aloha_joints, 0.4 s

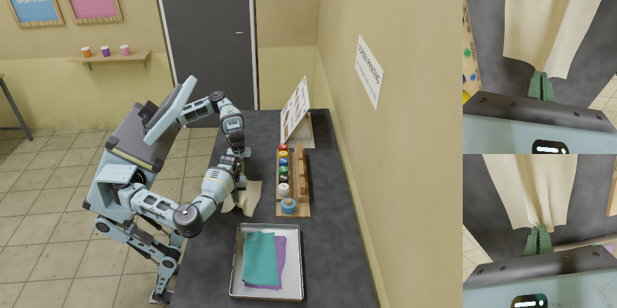R joints 120 30 -79 104 87 -99 -18, 510 -114 72, 5 0 -100, 100 1 5, 3. L joints 138 28 -102 102 -81 82 -17, 513 99 74, 5 0 -100, -100 -1 -5, 2. Torso joints 308. Base. Camera 718 -1202 1112, -15 80 -58, 99 13 -9
[2.408, 0.487, -1.773, 1.779, -1.416, 1.427, -0.298, 0.02, 2.094, 0.531, -1.381, 1.808, 1.510, -1.722, -0.317, 0.03, 0.308, 0.000, 0.000, 0.000]

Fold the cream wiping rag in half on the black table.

[2.457, 0.459, -1.752, 1.677, -1.383, 1.467, -0.370, 0.00, 2.154, 0.495, -1.351, 1.704, 1.522, -1.759, -0.383, 0.00, 0.308, 0.000, 0.000, 0.000]
